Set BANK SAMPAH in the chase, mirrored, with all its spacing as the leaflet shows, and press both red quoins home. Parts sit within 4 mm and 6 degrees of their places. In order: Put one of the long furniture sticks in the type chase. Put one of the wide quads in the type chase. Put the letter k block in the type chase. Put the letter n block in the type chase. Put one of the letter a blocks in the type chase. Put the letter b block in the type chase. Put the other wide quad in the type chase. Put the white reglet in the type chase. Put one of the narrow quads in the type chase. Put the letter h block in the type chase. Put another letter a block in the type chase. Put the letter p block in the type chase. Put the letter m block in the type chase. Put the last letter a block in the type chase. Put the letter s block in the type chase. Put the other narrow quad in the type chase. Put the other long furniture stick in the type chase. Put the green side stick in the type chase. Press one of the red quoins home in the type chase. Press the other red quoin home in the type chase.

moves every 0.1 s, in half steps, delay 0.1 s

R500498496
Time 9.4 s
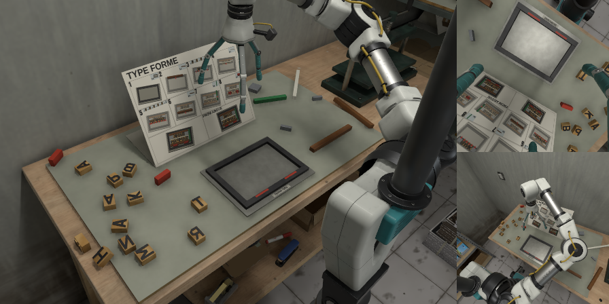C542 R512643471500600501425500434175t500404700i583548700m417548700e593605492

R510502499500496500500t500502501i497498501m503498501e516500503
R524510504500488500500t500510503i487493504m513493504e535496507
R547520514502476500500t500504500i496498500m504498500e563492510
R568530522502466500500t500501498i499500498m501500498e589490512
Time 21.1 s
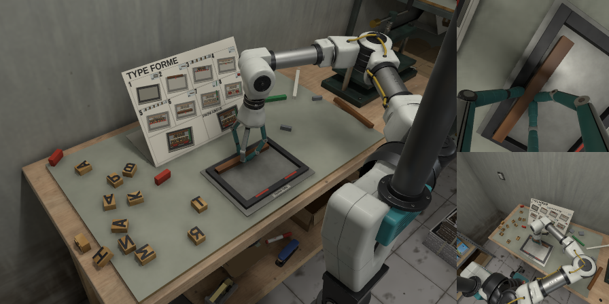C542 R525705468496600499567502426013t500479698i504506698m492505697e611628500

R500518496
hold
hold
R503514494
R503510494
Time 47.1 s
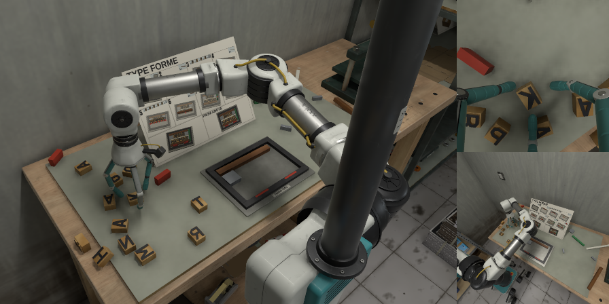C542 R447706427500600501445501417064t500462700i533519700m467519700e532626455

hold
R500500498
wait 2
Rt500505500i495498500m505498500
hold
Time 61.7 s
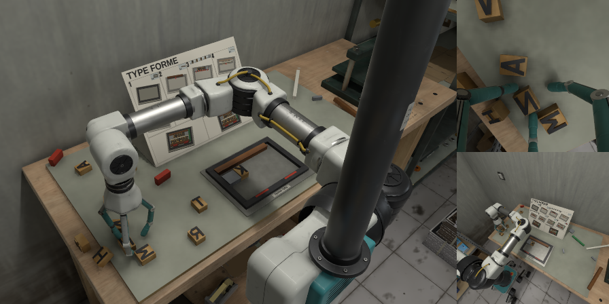C542 R451708391499600499593501464055t500466699i530517700m471517700e520631448

hold
Rt500505500i495498500m504497500
hold
Rt500505500i496497500m504497500
Rt500505500i496497500m504498500
Rt500501500i496497500m501500500
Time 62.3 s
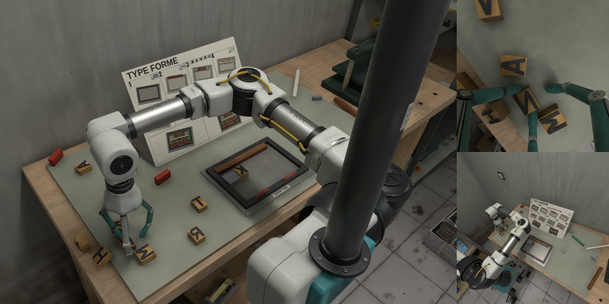C542 R451708391499600499593501464046t500471700i525515700m474515700e520631448

Rt500499500i496498500
Ri496498500m500499500
Ri496498500
Ri496498500
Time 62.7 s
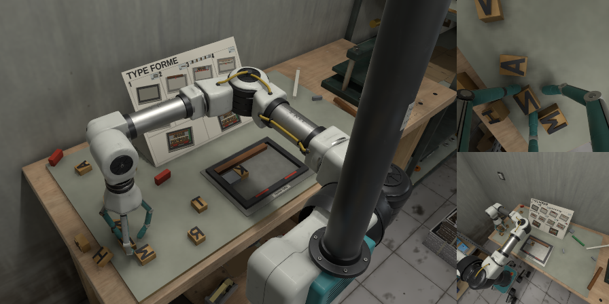C542 R451708391499600499593501464042t500471700i520511700m475516700e520631448

Ri496498500
Ri496498500
Ri496497500
R498496498i496497500
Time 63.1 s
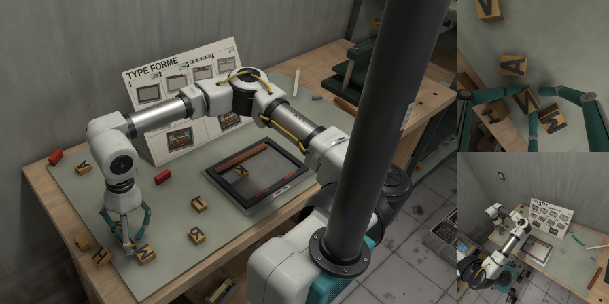C542 R451708391499600499593501464038t500470700i515509699m474515700e520631448

R498480496502500500500i496498500
R500460498i496498500
R512436505i496498500
R525426516i496498500
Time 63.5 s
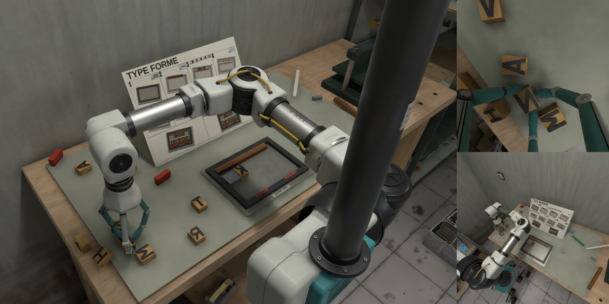C542 R451705391499600500593501464034t500470700i510506699m474515700e520630447

R547440539i496498500
R565466554i496497500
R578486568t500503499i498499499m504498499
R584496570t500506499i495497498m508495498
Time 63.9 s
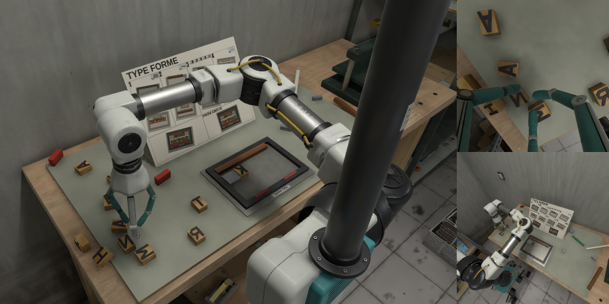C542 R457696396498600500593501464030t500471700i504503700m475515700e527625452

R586500572t500505500i498499500m504497500e602500550
R586500572t500503501m503498501
R586500572t500504501m503499501
R586498572t500505500m504498500
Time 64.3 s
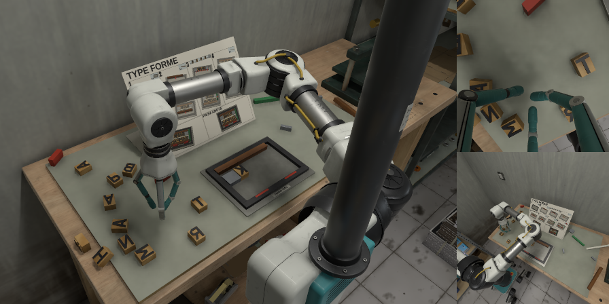C542 R471696409498600500593502464019t500476699i502501699m480511700e544625461

R586498570t500506500m505497500
R586500572t500506500m505497500
R586500572t500505500m505497500
R586500572t500506500m505497500e617506511
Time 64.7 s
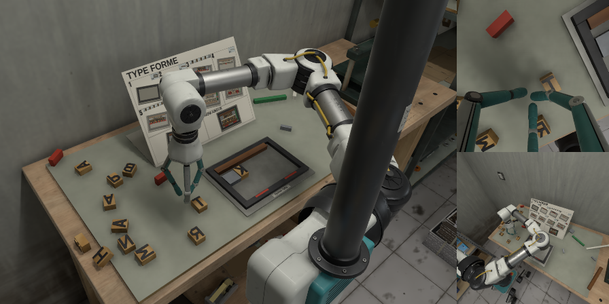C542 R485696421498600500593502464010t500484700i502501699m486508700e563626466

R588498571t500506500m505497500
R586498570t500506500m505497500
R586498572t500506500m505497500
R586500572t500506499m506497499
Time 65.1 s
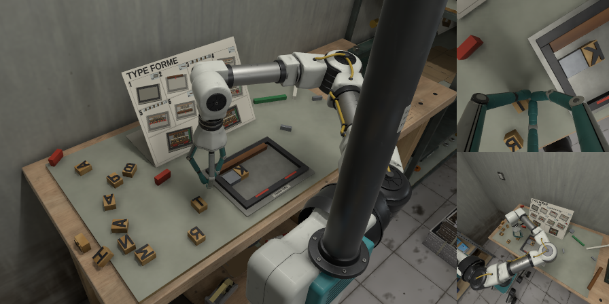C542 R500696434498600500593502464002t500491700i502501699m492505700e583627467

R586502572t500504499i497498499m504497498e612510482
R586502572t500507497i492495497m508495496
R586500572
R584498572i493495497m508496497
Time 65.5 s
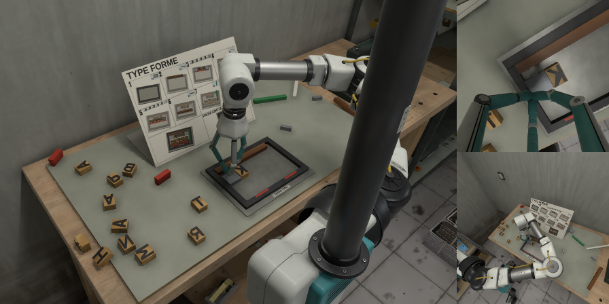C542 R514696446498600500593501464000t500494700i503502700m493503700e601629465

R576498565e585508470
R565500554
R545508536502498498500
R528514521
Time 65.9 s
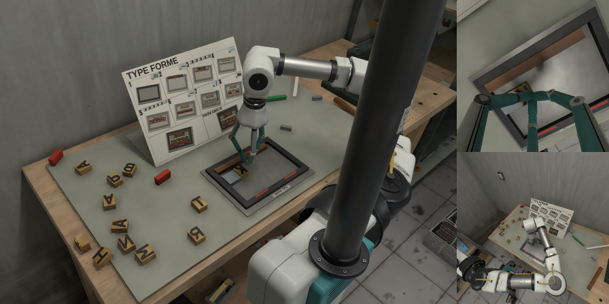C542 R527697458498600500593501464000t500494700i503503700m494503700e616631460

R511514509
hold
hold
hold
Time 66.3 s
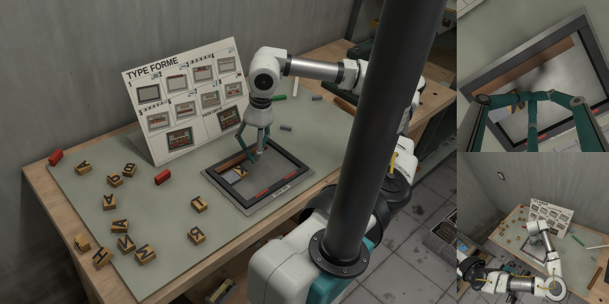C542 R531699461499600500594501465000t500494700i503503700m494503700e619632459

hold
R491486489t500505498i494496497m507497497
R478474478498502500500t500502499i498498498m504498498
R456468460t500494500i507503500m497503500
R435472444t500498500i504501500m499501500
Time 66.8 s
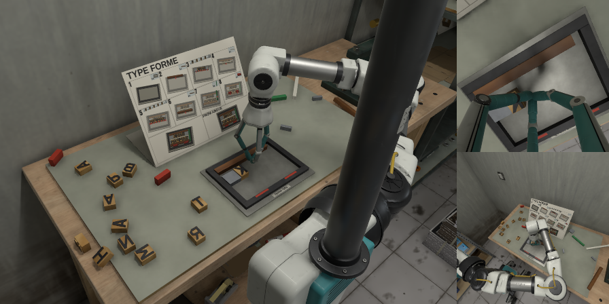C542 R530698460499600500594501465000t500494700i503503700m494503700e618631459

R422482430t500494500i507504500m495503500
R417490426t500498500i503502500m497501500
R415496422t500493500i507504500m493504500e407484523
R415498422t500498500i502501500m498502500
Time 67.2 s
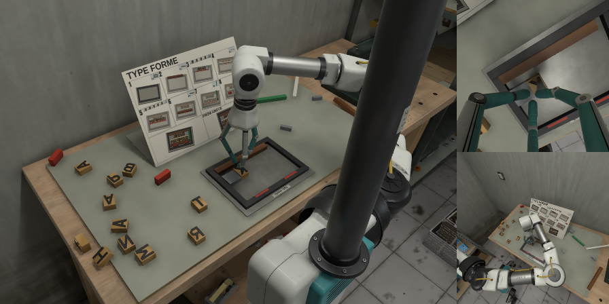C542 R518694451499600500593500464012t500488699i510506699m490506699e605629464

R415500422t500493500i506503500m494504500
R417498424t500497500i502501500m498501500
R417500422t500494500i506503500m494503500
R417502422t500498500i502501500m498501500
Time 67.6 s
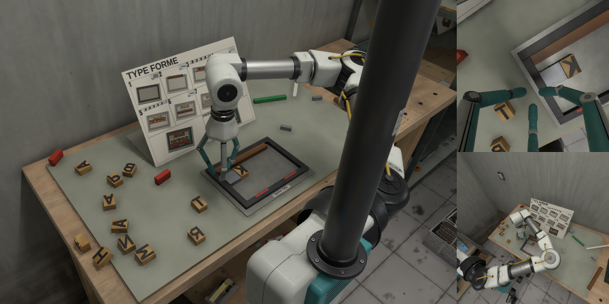C542 R504694438500600500593500464025t500481700i516509700m484510700e587626467

R417502424t500495500i505503500m495503500
R417500424t500498500i502501500m498501500e396490490
R417498424t500496500i504503500m496502500
R415500422i502501500m498501500
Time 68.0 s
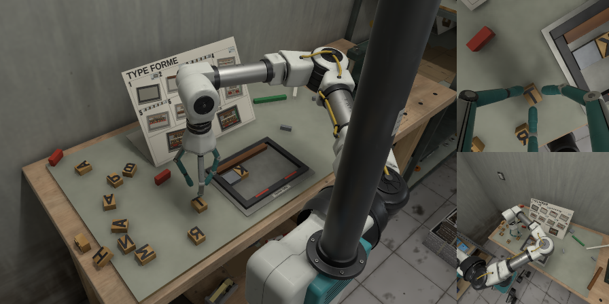C542 R490695426500600499593500464035t500476700i521512700m479512700e569625467

R415502422t500496500i504502500m496502500
R415502422t500498500i502501500m498501500
R417500424t500496500i503502500m497502500
R417500422t500498500
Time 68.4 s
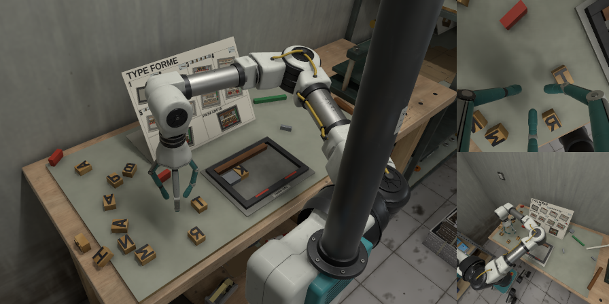C542 R476695414500600499593500464043t500472700i524514700m476514700e550623462

R417500422t500496500i503502500m497502500
R417500424t500498500e406494451
R424498431t500497500i503502500m497502500
R435498440
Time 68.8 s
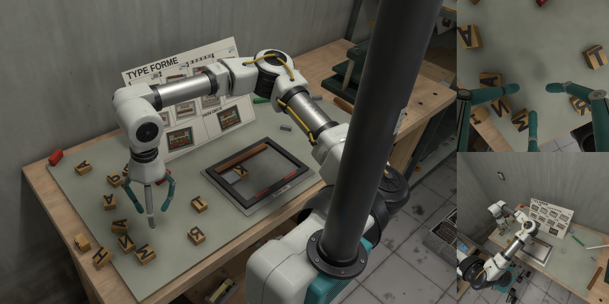C542 R462696401500600499593500464051t500468700i527516700m473516700e532623455

R450498453500502502500t500498500
R463500464
R478500478
hold
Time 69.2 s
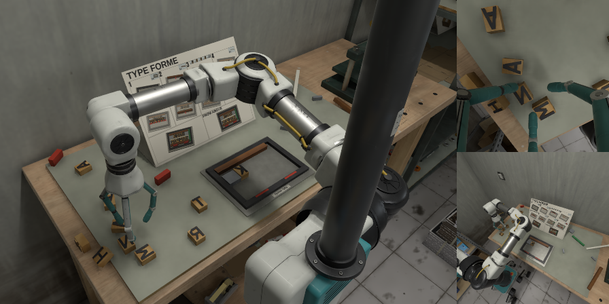C542 R452696393500600499593500464056t500466700i529517700m471517700e522622448

hold
hold
hold
hold
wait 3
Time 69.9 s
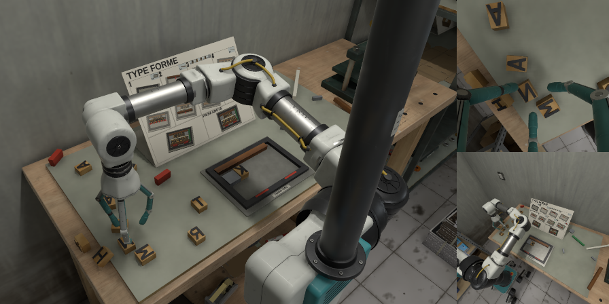C542 R451696392499600499593501464056t500466700i529517700m471517700e521622448

R500508498
R500518496502498498500i501500500m499500500
R500534496
R499544494
R498548496
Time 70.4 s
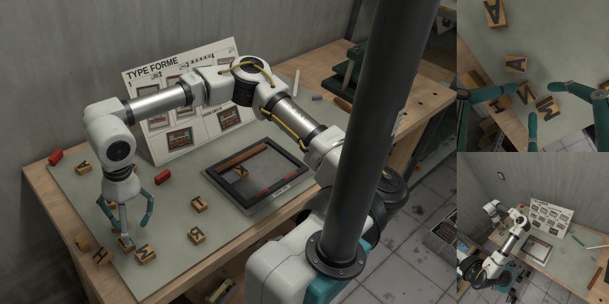C542 R451700391500600500593500464056t500466700i530517700m470517700e520624447

R498544496
R500534496
R500524496
hold
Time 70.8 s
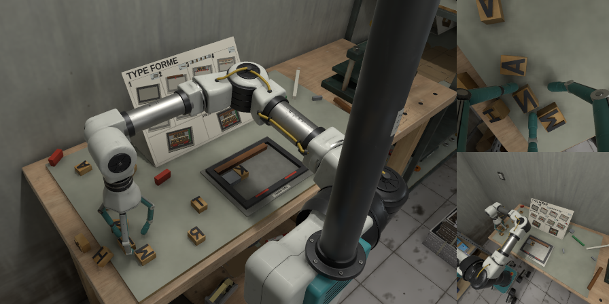C542 R451707391500600500593500464056t500466700i530517700m470517700e519628447

R500506498
hold
hold
hold
Rt500503500i497499500m503499500
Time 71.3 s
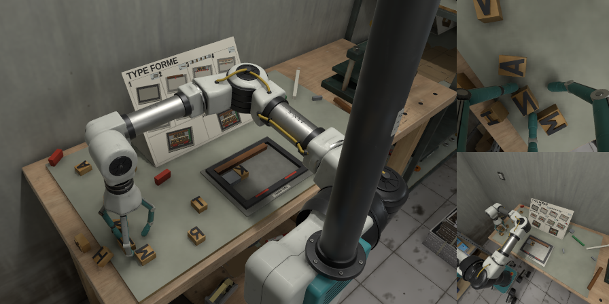C542 R451708391500600500593500464056t500466700i530517700m470517700e519629447

Rt500505500i495498500m505497500
Rt500505500i495497500
Rt500505500i495497500m505497500
Rt500505500i495497500m505497500
Rt500500499i495497500m501500500
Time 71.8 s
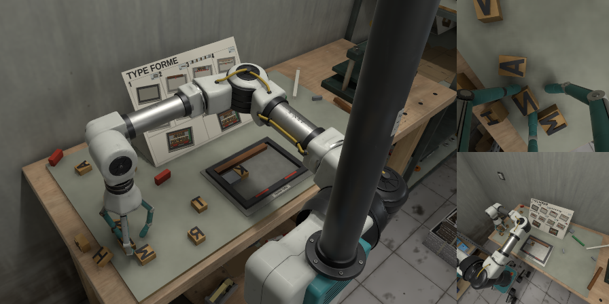C542 R451708391500600500593500464045t500471700i524514700m474515700e519629447

Rt500499500i495497500
Ri495497500
Ri495497500m500499499
Ri495497500
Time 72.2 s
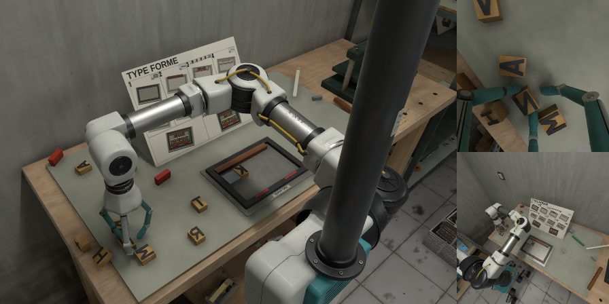C542 R451708391500600500593500464040t500470700i518510700m475515700e519629448

Ri495497500
Ri495497500
Ri495497500
Ri495497500
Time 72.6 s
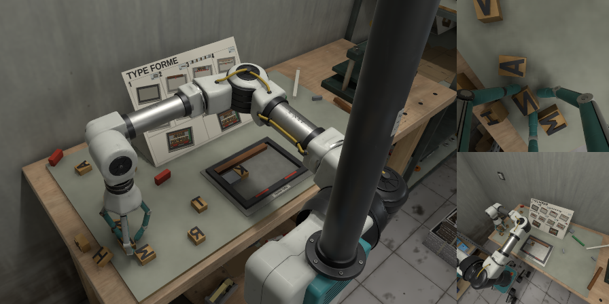C542 R451708391500600500593500464035t500470700i511506700m475515699e519629448

Ri495497500
Ri495497500
Rt500503499i498499499m502498500
Rt500507498i495497497m506496498
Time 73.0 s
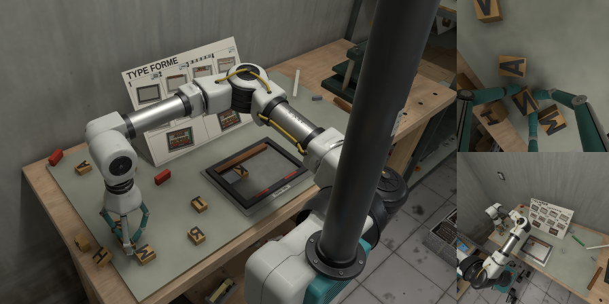C542 R451708391500600500593500464031t500470700i505503700m475515699e519629448

Rt500505499i497498498m506497499
Rt500505499i496497498m507496498
hold
Rt500505499i496498498m506495498
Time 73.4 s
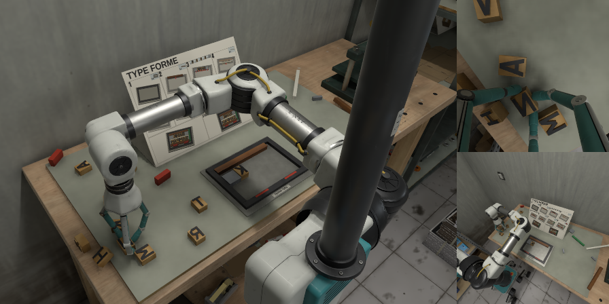C542 R451708391500600500593500464028t500472699i504502699m476515699e519629448

hold
Rt500506499m506494499
Ri496498499
R500496496
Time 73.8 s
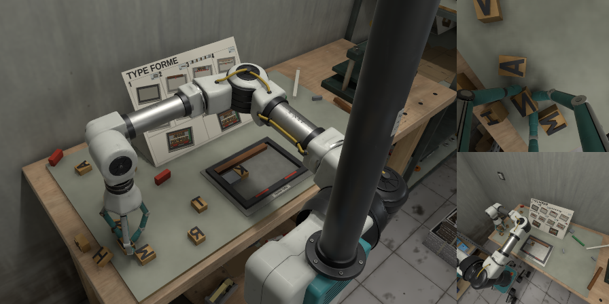C542 R451708391500600500593500464027t500472699i503502698m476515699e519629447

R500492496500500502500m507494498
R500484496i495497498
R500476498m507493498
R500472498
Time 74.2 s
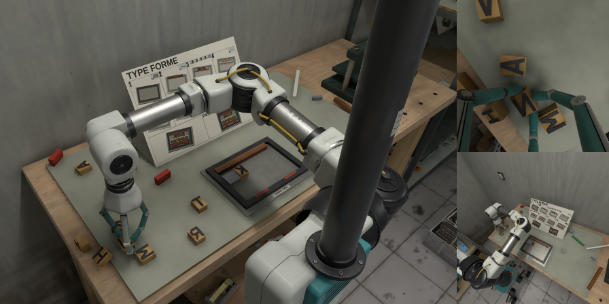C542 R451707391499600500593501464027t500472699i503502699m476515699e520628448

R498468498t500506499i495498498m508493498
R498470496
R498472496t500507498m508493497
R500478496
